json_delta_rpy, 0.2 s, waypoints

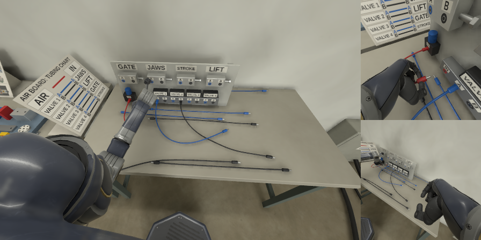R 381 -474 1271, 1 45 -90, 82 51 26, 10, tips 17 29 106, 18 64 108, 6 44 74, -10 40 66, -21 39 59. L 553 454 919, 51 -3 -86, 24 -95 17, 2, tips 18 -34 105, 20 -58 108, 7 -45 62, -10 -42 56, -22 -41 51. Base. Head 24 50. Camera 103 30 1514, 59 26 -77, 41 -91 0

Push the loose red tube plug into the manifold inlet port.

{"right": {"position": {"x": 0.1, "y": 0.1, "z": 0.0}, "thumb": {"thumb_x": 0.0, "thumb_y": 0.7, "thumb_z": -0.6}, "index": {"index_x": 0.0, "index_y": -0.1, "index_z": 0.0}, "middle": {"middle_x": -0.1, "middle_y": 0.3, "middle_z": 0.0}, "ring": {"ring_x": -0.1, "ring_y": 0.0, "ring_z": 0.1}, "little": {"little_x": -0.4, "little_y": 0.7, "little_z": -0.7}}, "left": {"position": {"x": 18.8, "y": 4.2, "z": -19.2}, "rotation": {"roll": -0.1, "pitch": -0.1, "yaw": 5.9}, "grip": 0.00, "thumb": {"thumb_x": 2.0, "thumb_y": -9.0, "thumb_z": -4.0}, "index": {"index_x": 1.0, "index_y": 10.2, "index_z": -5.5}, "middle": {"middle_x": 0.0, "middle_y": 0.4, "middle_z": 0.3}, "ring": {"ring_x": -0.1, "ring_y": -0.2, "ring_z": -0.2}, "little": {"little_x": 0.5, "little_y": 0.4, "little_z": 0.5}}, "base": {"forward": 0.0, "left": 0.1, "turn_left": 0.0}}
